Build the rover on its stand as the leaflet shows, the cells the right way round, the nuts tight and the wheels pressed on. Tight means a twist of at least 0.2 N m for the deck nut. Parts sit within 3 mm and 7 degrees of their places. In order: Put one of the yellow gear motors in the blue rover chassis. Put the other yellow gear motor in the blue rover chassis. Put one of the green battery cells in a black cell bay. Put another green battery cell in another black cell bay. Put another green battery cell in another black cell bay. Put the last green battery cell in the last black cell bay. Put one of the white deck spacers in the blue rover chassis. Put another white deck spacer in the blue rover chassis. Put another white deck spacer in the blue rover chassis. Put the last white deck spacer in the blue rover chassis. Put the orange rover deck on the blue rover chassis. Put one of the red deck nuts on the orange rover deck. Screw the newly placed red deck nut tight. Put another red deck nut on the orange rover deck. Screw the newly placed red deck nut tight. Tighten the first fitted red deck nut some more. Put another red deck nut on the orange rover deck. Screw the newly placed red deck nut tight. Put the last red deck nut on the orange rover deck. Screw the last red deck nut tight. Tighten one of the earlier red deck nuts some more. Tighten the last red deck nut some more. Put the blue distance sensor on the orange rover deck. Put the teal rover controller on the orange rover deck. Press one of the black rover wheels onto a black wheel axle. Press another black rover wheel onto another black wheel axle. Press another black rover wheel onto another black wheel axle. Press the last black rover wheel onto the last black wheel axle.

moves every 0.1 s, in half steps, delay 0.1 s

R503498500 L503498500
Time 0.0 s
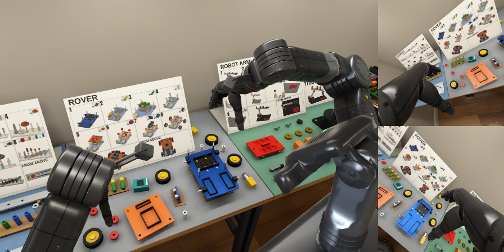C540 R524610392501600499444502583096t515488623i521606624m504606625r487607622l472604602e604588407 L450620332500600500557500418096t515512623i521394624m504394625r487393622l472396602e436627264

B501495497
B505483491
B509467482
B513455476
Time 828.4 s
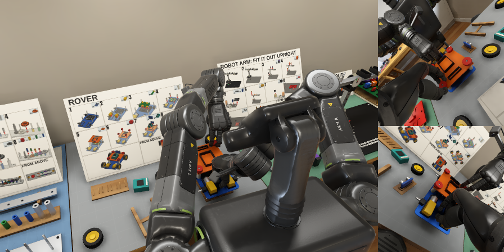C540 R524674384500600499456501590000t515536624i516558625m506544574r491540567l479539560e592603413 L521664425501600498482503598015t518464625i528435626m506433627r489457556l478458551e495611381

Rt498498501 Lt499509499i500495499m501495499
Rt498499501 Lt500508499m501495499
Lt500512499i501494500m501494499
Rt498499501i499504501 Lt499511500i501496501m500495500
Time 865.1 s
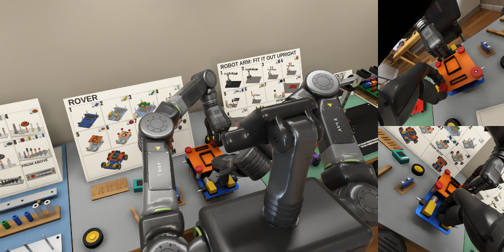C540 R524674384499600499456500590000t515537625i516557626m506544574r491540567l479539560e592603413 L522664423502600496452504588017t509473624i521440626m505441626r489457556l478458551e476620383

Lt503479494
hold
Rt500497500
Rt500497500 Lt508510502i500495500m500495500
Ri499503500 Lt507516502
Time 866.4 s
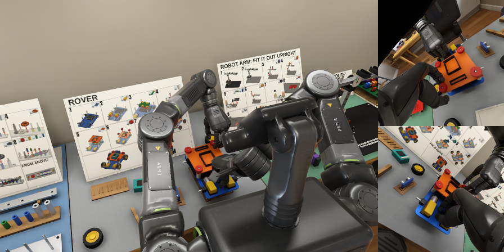C540 R524674384500600499456501590000t515536624i516558625m506544574r491540567l479539560e592603413 L521664423502600497452504588037t514484624i521432625m505432625r489457556l478458551e476620383

Lt501500500
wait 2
Li500493500m500502500
Ri499502501
Li500493500
Li500495500
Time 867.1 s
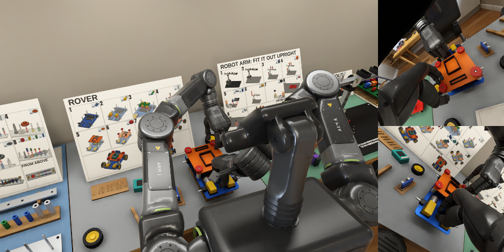C540 R524674384499600499456501590000t515536624i516557625m506544574r491540567l479539560e592603413 L521664423502600497452504588040t515484624i521425625m504433625r489457556l478458551e476620383

hold
hold
Li500499500
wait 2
R503520497 L496498499
R503522497 L494498498
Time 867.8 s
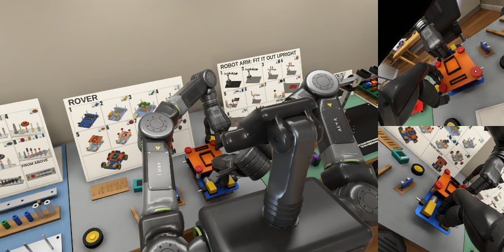C540 R524674384499600499456500590000t515536624i516557626m506544574r491540567l479539560e592603413 L521664423502600497452504588042t515484624i521421625m504434625r489457556l478458551e476620383

L492498499
Rt498498501 L492500503
L493500508
L495500509
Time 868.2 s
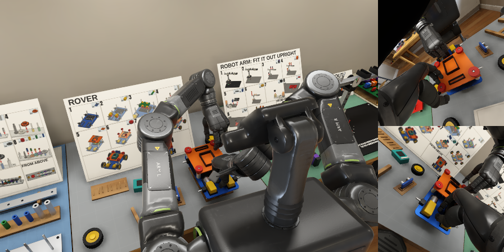C540 R524674384499600499456500590000t515536624i516557626m506544574r491540567l479539560e592603413 L520664423502600497452504588042t515484624i521421625m504433625r489457556l478458551e475620383

L495498509m500502500
L495498507m499505499
L494500504m499507499
R503522497t498497501 L492502503m500509498
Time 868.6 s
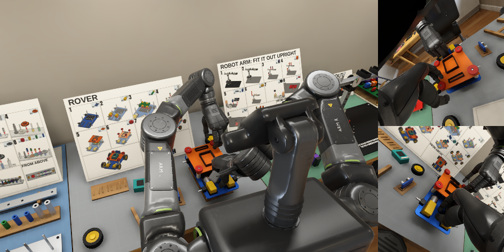C540 R524674384499600499456501590000t515537625i516558626m506544574r491540567l479539560e592603413 L520664425502600496453504588044t515484624i521421625m504430626r489457556l478458551e477620383

Lm501509497
L491500501m501510497
L490500498
Rt498496500
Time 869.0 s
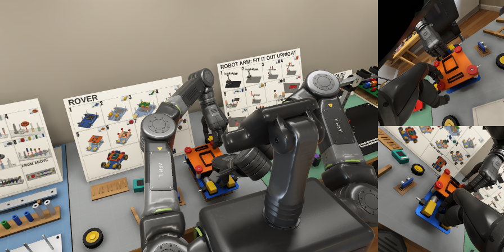C540 R524674384499600499456500590000t515537625i516558626m506544574r491540567l479539560e592603413 L519664424502600496453504588044t515484624i521421625m503430626r489457556l478458551e477621383

Ri499502500 L489500500
Rt498495500 L487500499
Rt498496501
hold
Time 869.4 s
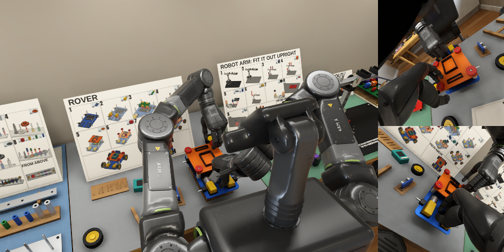C540 R524674384499600499456500590000t515536624i516557625m506544574r491540567l479539560e592604413 L519664424502600496453504588044t515484624i521421625m503430627r489457556l478458551e475620383

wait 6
L490500503
L490500505
L487500506
L487500506m501509497
L488500504
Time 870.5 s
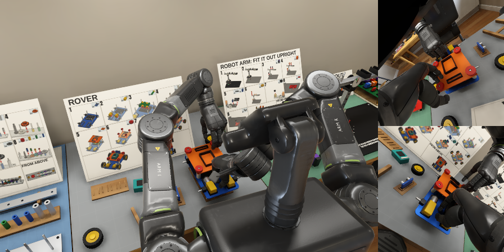C540 R524674384499600499456500590000t515537624i516558625m506544574r491540567l479539560e592604413 L518664424502600496453504588044t515484624i521421625m503428627r489457556l478458551e475620383

L489500502
Ri499501501 L489500502
hold
Lm501509498
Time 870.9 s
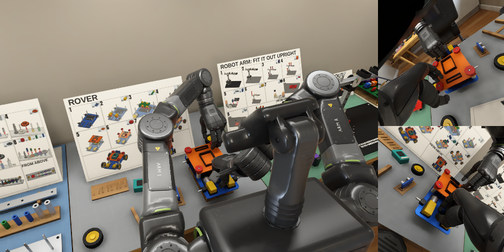C540 R524674384499600499456500590000t515536624i516557626m506544574r491540567l479539560e592604413 L518664424502600496453504588045t515484624i521421625m502426627r489457556l478458551e475620383

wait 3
Ri499503501
L489500502
Rt498497501
hold
Lm502509498
Ri499504500
hold
hold
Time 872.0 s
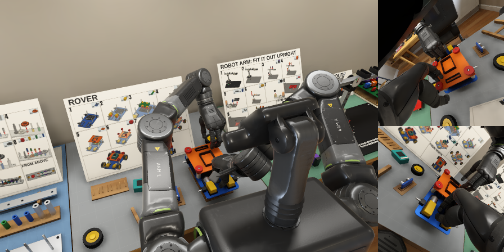C540 R524674384499600500456500590000t515536624i516557626m506544574r491540567l479539560e592603413 L517664425502600496453504588046t515484624i521421625m503425628r489457556l478458551e475620383

hold
Rt497496501 Lm501509498
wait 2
Rt497495501i499501501 Li500491500m500493500
Lm499492500
Li500492500m499491500
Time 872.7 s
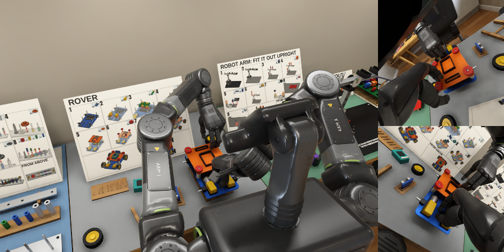C540 R524674384499600499456501590000t515537624i516558625m506544574r491540567l479539560e592603413 L517664425502600496453504588047t515484624i521420625m504424628r489457556l478458551e475620383

Lm499492500
Lm500494499
Lm501496498
Ri499503500
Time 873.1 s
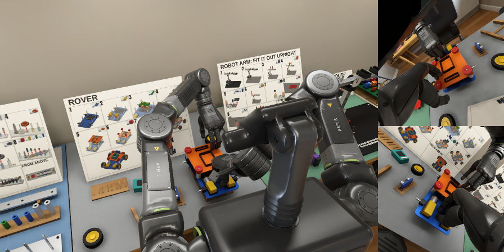C540 R524674384499600499456501590000t515536624i516557626m506544574r491540567l479539560e592603413 L516664425502600496452504588057t515484624i521412625m503413628r489457556l478458551e475620383

Lm501500498
hold
Ri499503501
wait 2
R504518495 L499494497
R504516495 L497488497500496500500
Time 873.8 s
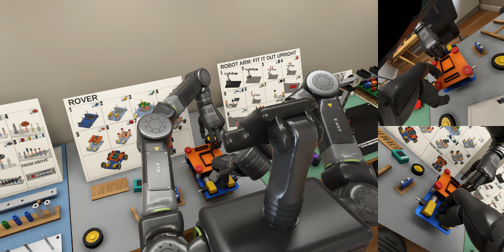C540 R524674384499600499456501590000t515536624i516557625m506544574r491540567l479539560e592603413 L516664425502600497452504588057t515484624i521412625m504412625r489457556l478458551e475620383

R502514494 L496480499500492500500
R502510494 L497474497500488500500
L494470493500486500500
Rt498496501 L491472490500486500500
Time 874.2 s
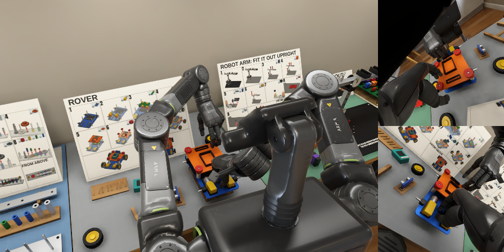C540 R524674384500600499456501590000t514536624i516558626m506544574r491540567l479539560e591603413 L516660425502600497447504585057t515484624i521412625m504412625r489457556l478458551e473619382

L490482492
L496492494500496500500
hold
Ri499502501
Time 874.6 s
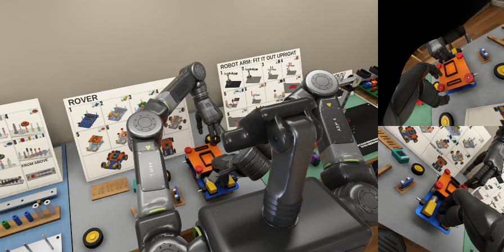C540 R524674384500600499456501590000t514536624i516558626m506544574r491540567l479539560e591603413 L514657424502600497443504582057t515484624i521412625m504412625r489457556l478458551e469617381

Rt499496501
L490498492500492500500t500497500i503505500m502505500r501503510l501503509e478492489
Ri499502500 L473494477502478501500i503511500m502511500
Rt500497501 L451490460502466501500t500497500i502512500m502512500
L438492448502462501500t500497500i500512500m501512500
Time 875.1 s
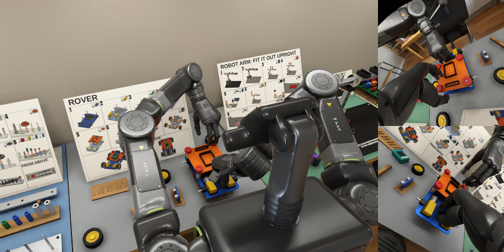C540 R524674384500600499456501590000t514536625i516558626m506544574r491540567l479539560e591603413 L511657421501600498435503576048t515482624i524419625m506419625r490460564l479461559e464615379

L434492444502460501500i500505500m500505500e384490434
L432492442502460501500t500497500i500505500m500505500
Rt501497500 L435492441502460501500t500501500i500501500m500501500
L439500440500460500500t500496499i500503499m500503499l500500499e411494419
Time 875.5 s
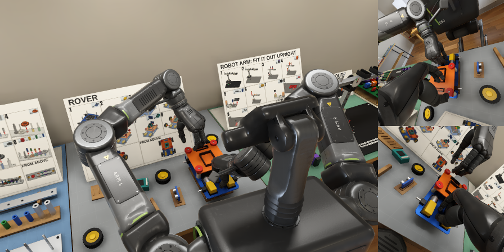C540 R524674384500600499456501590000t514536625i516558626m506544574r491540567l479539560e591603413 L499655411501600500417501556036t515479624i524428625m506428625r490460566l479461560e441613367

Ri499501500 L450504446500460500500t500499500i500501500m500501500l501500500
R503510497i499501500 L461508451499460502500t500496500i500502500m500502500
L477514455499460502500t501492499i500504500m500504500r500499498l500500498
Rt502499501 L489518457500460500500t500500501i500499500m500499500r500500501l499500500
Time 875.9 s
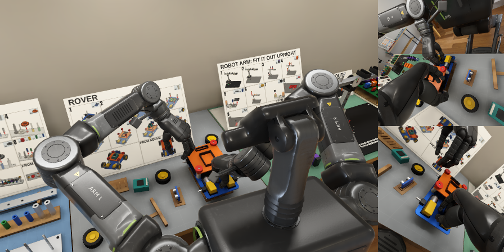C540 R524674384500600499456501590001t514535624i516558625m506544574r491540567l479539560e591603413 L489657401500600500405500532032t515477624i524430625m506430625r490460566l479461559e425613351

L497522458500460500500t500502500i500498500m500498500l500500501
L499524459500460500500
L500526461500460500500e469502441
Ri500500501 L500526461501460498500
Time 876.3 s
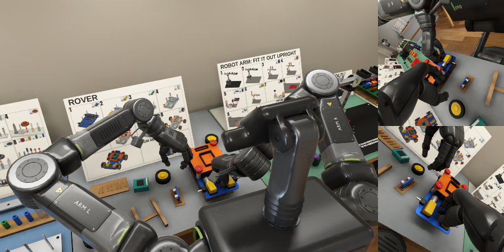C540 R524674384500600499456501590000t514536624i516558625m506544574r491540567l479539560e592603413 L488661393500600500400500505033t515477624i524429625m506429625r490460566l479461560e417614339

Rt503499501 L501526464500460500500
L499526463500460500500
L500528468500466500500
Ri500501500 L502528473501478498500
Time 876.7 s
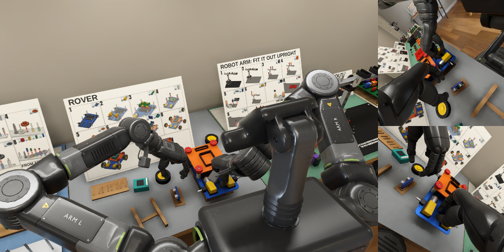C540 R524674384500600499456501590000t514536625i516557626m506544574r491540567l479539560e592603413 L488667386500600500403500478034t515477624i524429625m506429625r490460566l479461560e412615328

Rt503499500 L504530484500488500500e494506483
Ri500500499 L503534493
L501530498
L501524498
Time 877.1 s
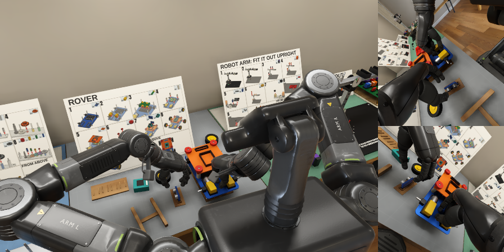C540 R524674384500600499456501590000t515536625i516558626m506544574r491540567l479539560e592603413 L488672384500600500405500470034t515477624i524429625m506429625r490460566l479461560e411616323

L500512500
hold
Rt502499500
hold
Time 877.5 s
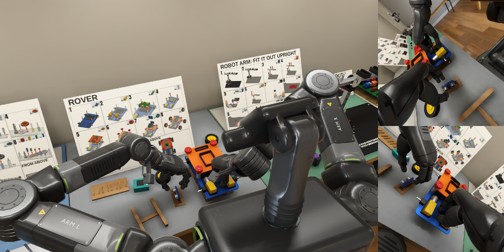C540 R524674384500600499456501590000t515536624i516558625m506544574r491540567l479539560e592603413 L488676384500600500405500470034t515477624i524429625m506429625r490460567l479461560e411618324

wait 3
Ri500499500
L503498499
Rt502500500 L504498500
hold
hold
Rt502501501
Ri500499501
hold
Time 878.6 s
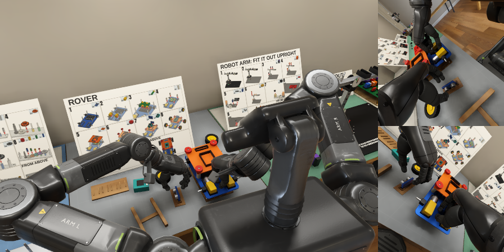C540 R524674384500600499456501590000t515535624i516557625m506544574r491540567l479539560e592603413 L488676384500600500405500470034t515477624i524429625m506429625r490460567l479461560e411618324

Rt502501500 L501502498
L501504498
L501510498
L501516498
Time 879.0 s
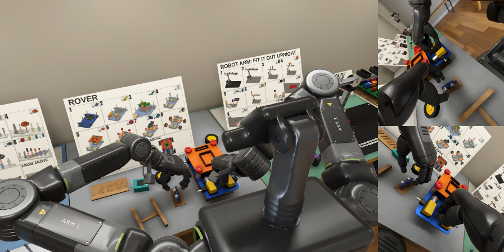C540 R524674384500600499456501590000t516536625i516556626m506544574r491540567l479539560e592603413 L488676383500600500405500470034t515477624i524429625m506429625r490460567l479461560e411618324

Ri499501499 L501520498501500498500
L501520498
Rt500500499i500502499 L501516498
L502512501e499496502
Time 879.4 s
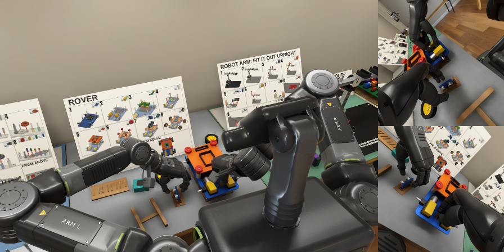C540 R524674384500600499456501590000t516537624i516557626m506544574r491540567l479539560e592603413 L488680383501600500405501470034t515477624i524429625m506429625r490460567l479461560e410620324

Rt499498500
L502502501
hold
L503500499
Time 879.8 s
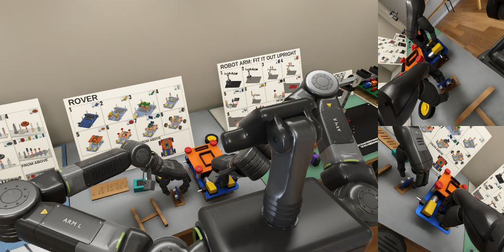C540 R524674384500600499456501590000t516537624i516558625m506544574r491540567l479539560e592603413 L488682384501600501405501470034t515477624i524429625m506429625r490460567l479461560e410620324

Rt498498501
Ri499500501
hold
Rt498497501
hold
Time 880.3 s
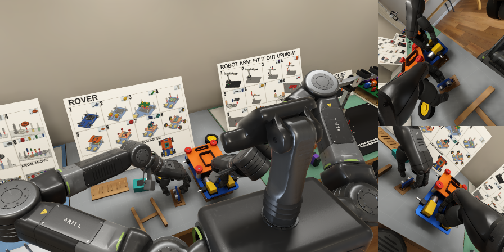C540 R524674384500600499456501590000t516537624i516557625m506544574r491540567l479539560e592603413 L488682384501600500405501470034t515477624i524429625m506429625r490460567l479461560e411620324

Lt500495500i500504500m500504500
hold
Rt497497501 Li500504500m500504500
Ri499502501 Lt500496500i500504500m500505500
Lt500497500i500504500
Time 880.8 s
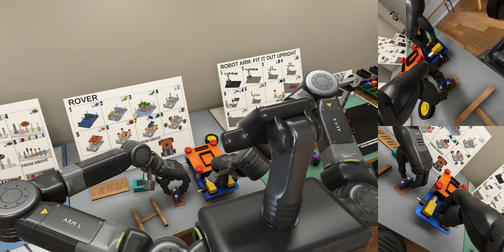C540 R524674384500600499456501590000t516537624i516557625m506544574r491540567l479539560e592603413 L488682383501600500405501470025t515473624i524432625m506432625r490460567l479461560e411620324

Lt500497500i500504500m500505500
Rt497496500 Lt500497500i500504500m500505500
Lt500497500i500504500m500505500
Ri499503500 Lt500497500i500505500m500505500
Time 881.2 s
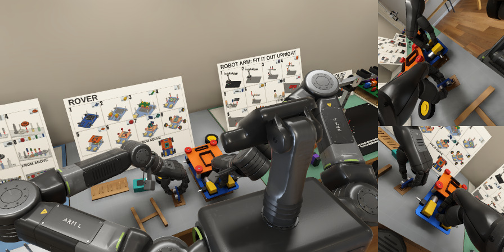C540 R524674384500600499456501590000t515537625i516556626m506544574r491540567l479539560e592603413 L488682383501600500405501470017t515469624i524437625m506438625r490460567l479461560e411620324

Rt499498500 Lt500496500i500505500m500502500
Lt500501500i500505500m500499500
Rt500499500i499503500 Lt500494498i499502499m500503498r500499499l500500499
Rt500499501 Lt501487496i499504498m500506497r500500497l500500497
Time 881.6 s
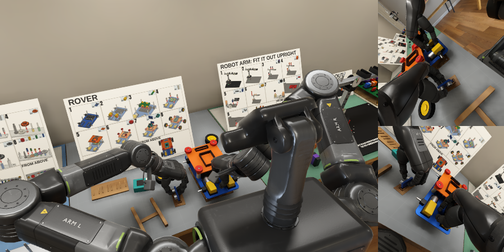C540 R524674384500600499456501590000t513535624i516557625m506544574r491540567l479539560e592603413 L488682384501600501405501470013t515469625i524441626m506441626r490460567l479461560e411620324

Rt501499501 Lt502481494i498506497m499508497
Li499507497r500500497l501500497
Ri499502501 Lt501484495i499508497m499509497r500500497l501500497
Rt502498501 L503496499r500500497
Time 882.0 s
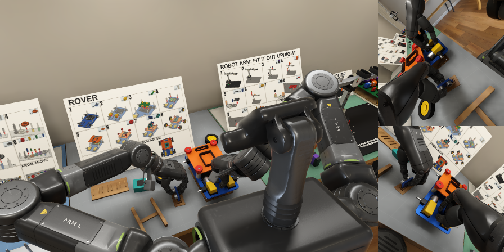C540 R524674384500600499456501590000t513536624i516558625m506544574r491540567l479539560e592603413 L488682383501600501405501470010t516466624i523441625m506441625r491460563l479461557e411620324

L503494499r500500497l500500498
Ri499502501 L503492499r500500497l500500498
Rt503499501 L503490499
L503490499m500508496r499499497l500499498
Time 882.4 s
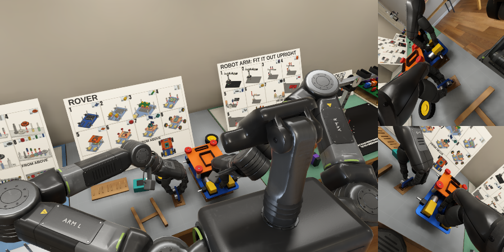C540 R524674384500600499456501590000t513536624i516558626m506544574r491540567l479539560e592603413 L488682383501600500405501470010t515466624i524441625m506442625r491460560l479461554e411620324

L502488501
Rt504498500 L502486501
Rt504498500 L502482501r500499499l500499499
Ri499502500 L501478498
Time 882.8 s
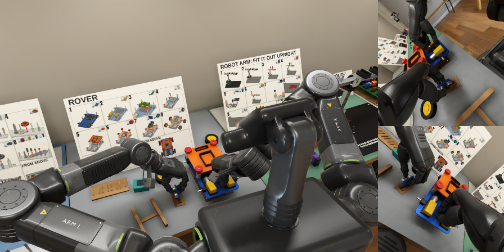C540 R524674384500600499456501590000t513536625i516558626m506544574r491540567l479539560e592603413 L488680383501600501405501470010t515466624i524441625m507442625r490460557l479460552e411619324

Rt503499500 L501472498
L501466498r500498499l500499499
L501462498
L500462500
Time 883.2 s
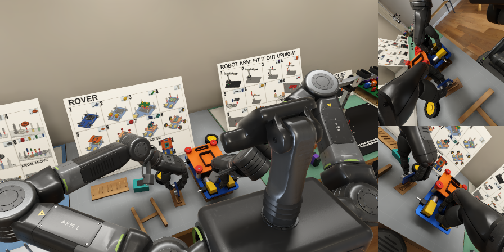C540 R524674384500600499456501590000t516536624i516557625m506544574r491540567l479539560e592603413 L488675383501600501405501470010t515466624i524441625m507442625r490458557l478459551e410618323

L502464501
L502472501
L504482500
L503490499
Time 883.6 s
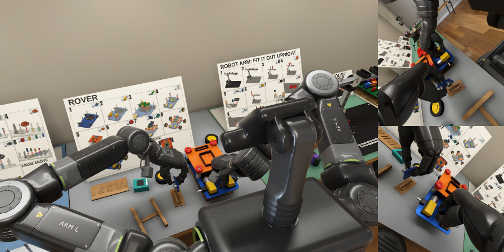C540 R524674384500600499456501590000t516536624i516557625m506544574r491540567l479539560e592603413 L488668383501600501405501470010t515466624i524441625m507442625r490457556l478458551e411616322

Rt501500501
hold
Ri499502501 L503498499
Rt501500500
hold
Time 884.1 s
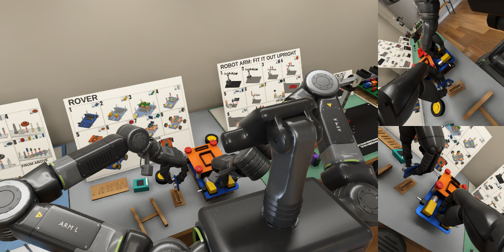C540 R524674384500600499456501590000t516537625i516558626m506544574r491540567l479539560e592603413 L488667383501600501405501470010t515466624i524441625m507442625r490457556l478458551e411616322

hold
Rt501500500 L503490503500504500500
L504480506500510500500e506486511
L505464508499520502500
L508452514499528502500
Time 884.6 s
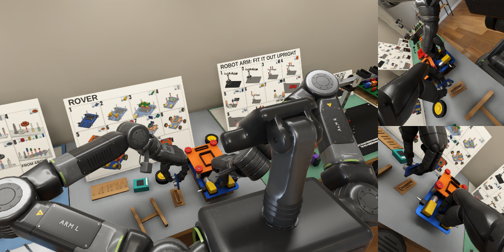C540 R524674384500600499456501590000t516536625i516557626m506544574r491540567l479539560e592603413 L488665384501600500403501474010t515466624i524441625m507442625r490457556l478458551e411615323

L510446519499534502500
L514446525500538500500
Rt501500500 L515456527500540500500
Rt500500499 L516470530502540501500
